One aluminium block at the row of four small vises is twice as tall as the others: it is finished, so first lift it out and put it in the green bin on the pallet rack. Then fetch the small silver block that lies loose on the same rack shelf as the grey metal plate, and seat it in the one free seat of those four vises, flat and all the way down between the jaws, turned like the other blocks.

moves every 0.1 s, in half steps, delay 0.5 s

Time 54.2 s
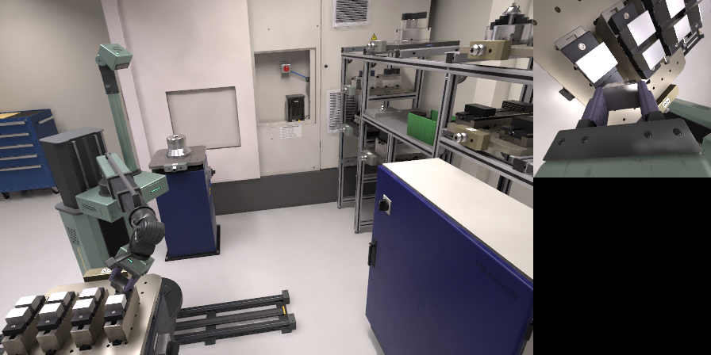C524 R376666437443579479419449529045e391628468

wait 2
R500502500502502496500
R498506498505504494500
R498510498505504492500
R498512500503504488500
R498510500501502490500
R498506500501500492500
R500506498499498494500
R500504498497498494500
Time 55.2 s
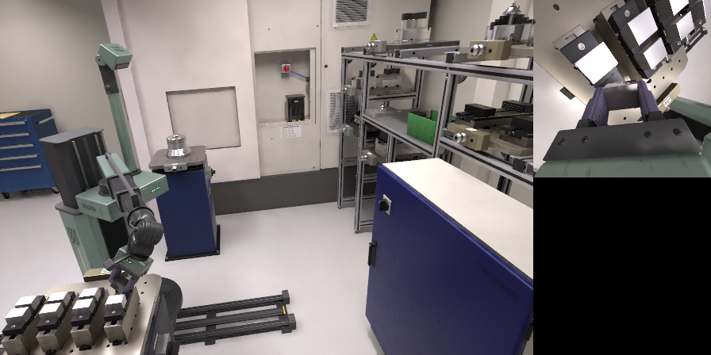C524 R376667437445581482418451530045e390627467

R500502498494496495500
R500502500494494495500
R500502500496490498500
R500500498498486498500
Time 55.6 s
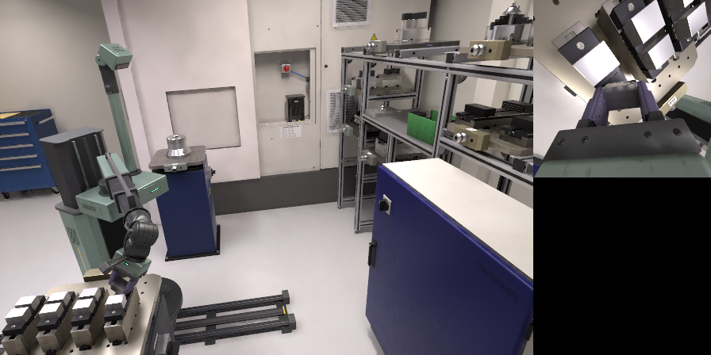C524 R376669437450585484416456530045e387628466

R502500498500482498500
R502500498500482498500
R502502498498482500500
R502502498498482500500
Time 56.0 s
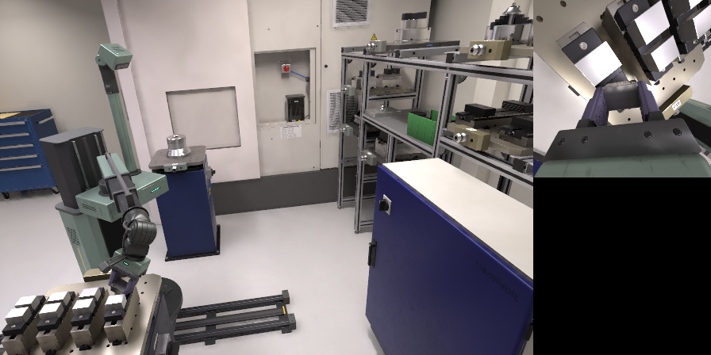C524 R376670436454586479413461528045e385628468

R502502498500480498500
R502502498500480498500
R502502498500480498500
R502502498500478498500
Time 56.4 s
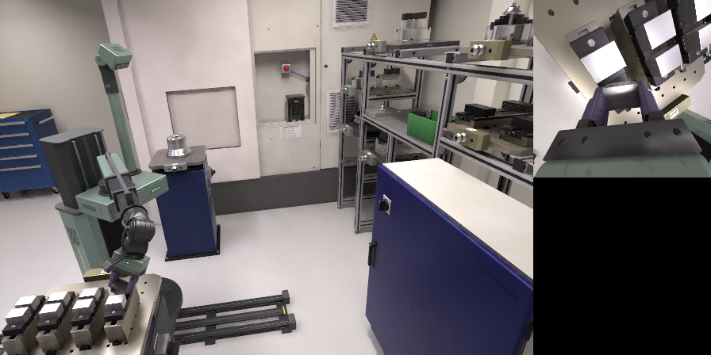C524 R376670436458587473409462519045e384627470

R502504498500478498500
R502504498498480496500
R502506498499482492500
R500506498499486490500
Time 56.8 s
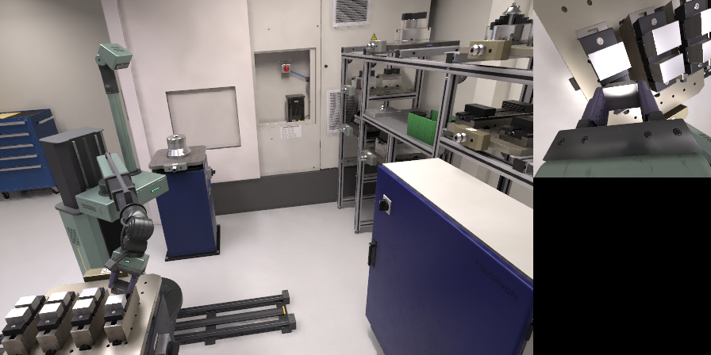C524 R377670436464587466407463506045e382627473

R500508498499492486500
R500508500500496482500
R500508500500498482500
R500508500502498482500
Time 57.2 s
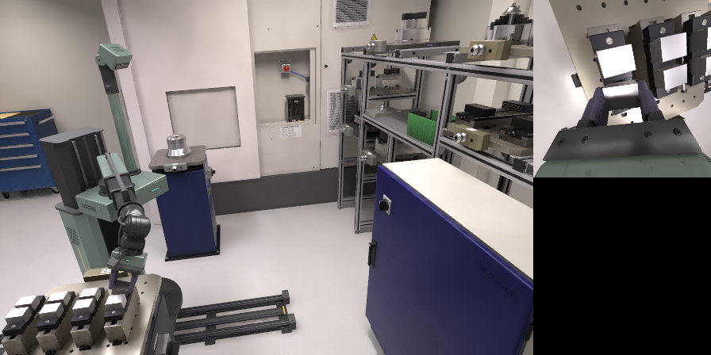C524 R377670435472587460406466493045e379627475

R500508500504500482500
R500508500504500482500
R500508500506502484500
R500506500505502486500
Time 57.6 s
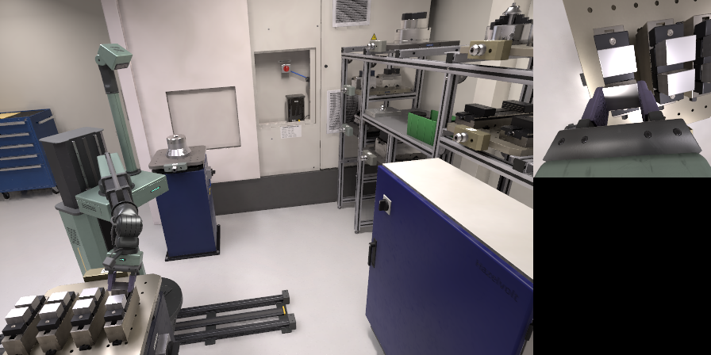C524 R376671435485589457403478488045e373627477

R500506500505502486500
R500504500505502488500
hold
R500504500503500494500
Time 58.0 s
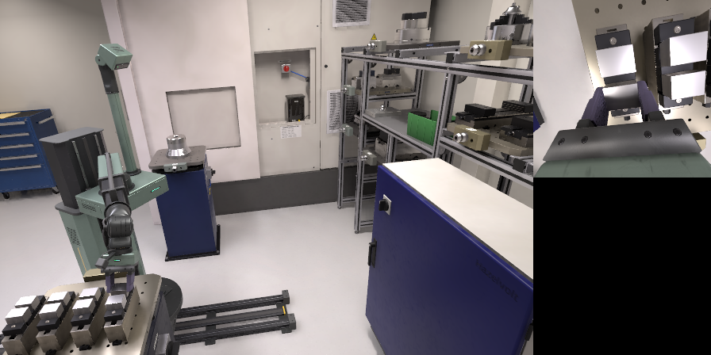C524 R376671435498591458401492487045e367628478

hold
hold
hold
hold
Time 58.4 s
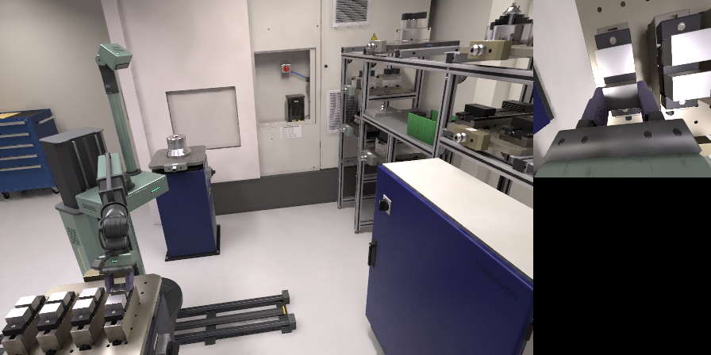C524 R376672435503591459401498488046e364628478

hold
R500502500504500496515
R500502498504500498510
hold
hold
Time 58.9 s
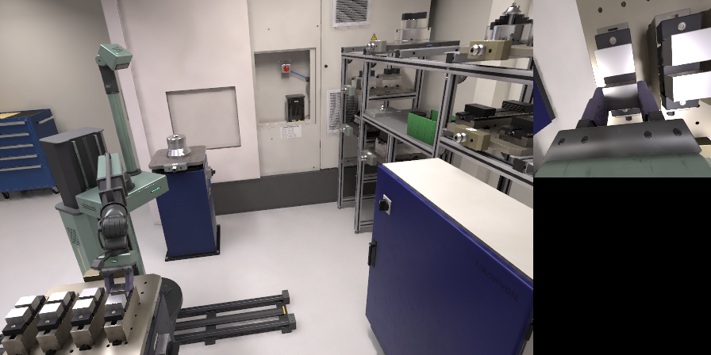C524 R376672435504591458401499488046e363628478

R500502500
hold
R500498498496502498500
R499494494490502497500
R499486492482500498500
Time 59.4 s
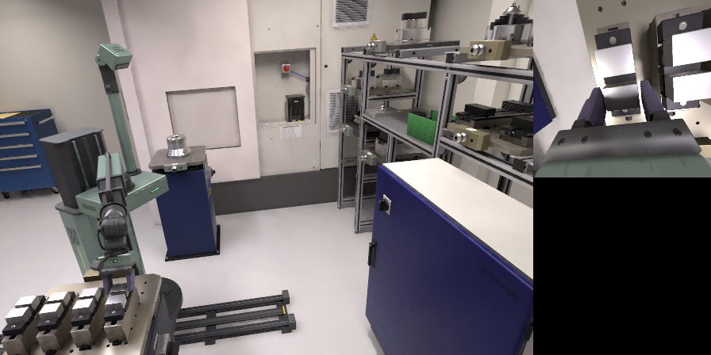C524 R376672435504591459401499487054e363628477

R499478490474500497500
R501474490472502497500
R501474490474500497500
R501476492476500498500
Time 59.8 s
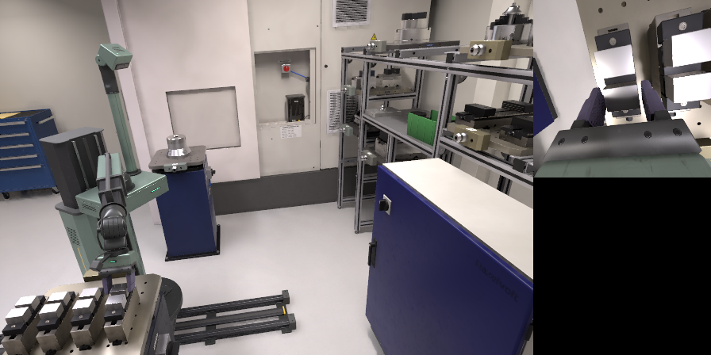C524 R376672434505590458401500488056e363628477

R500480496482500496500
R502486498488498497500
hold
hold
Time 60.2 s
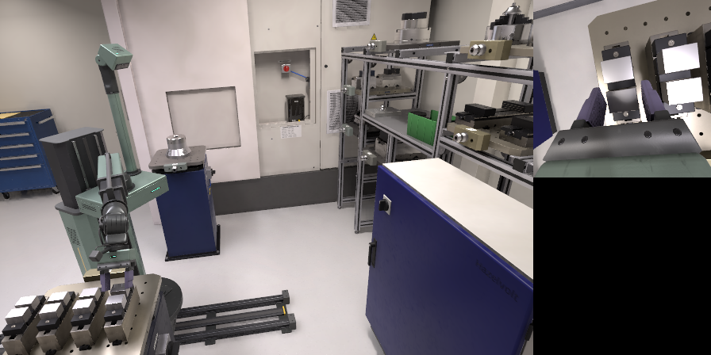C524 R376667432506581442401500489056e362628482

hold
R500500500500500500465
hold
hold
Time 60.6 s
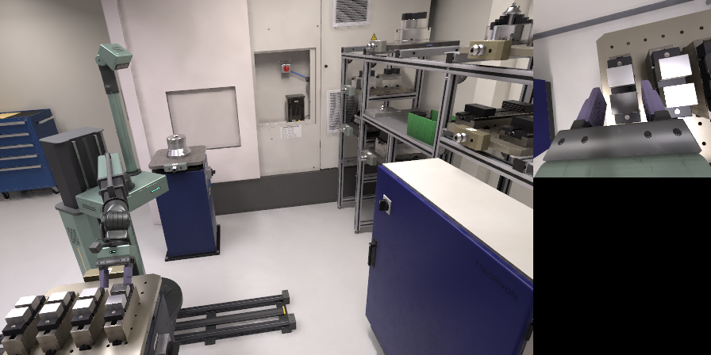C524 R376664431509574433401500488056e361628486

hold
hold
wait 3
R500502500502500500500
R500506500506500501500
